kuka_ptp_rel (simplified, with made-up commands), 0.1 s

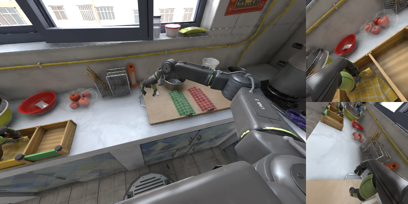R joints 82 39 -85 83 96 -53 -20, 565 -119 154, 0 0 -100, 51 86 0, 44, tips 15 17 124, 24 76 125, 6 76 125, -10 40 66, -21 39 60. L joints 60 74 -77 52 120 -40 -39, 491 628 66, 2 -5 -100, -100 0 -2, 0, tips 17 -45 121, 23 -59 125, 4 -56 124, -10 -43 56, -22 -42 51. Torso joints 417. Base. Head -15 48. Camera 99 -18 605, 64 -17 -74, -26 -97 0

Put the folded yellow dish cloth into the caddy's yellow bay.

R: GRIP(43.9)
L: PTP_REL {A1 0.21, A2 -0.45, A3 -0.16, A4 -0.19, A5 -0.84, A6 0.35, A7 0.45}
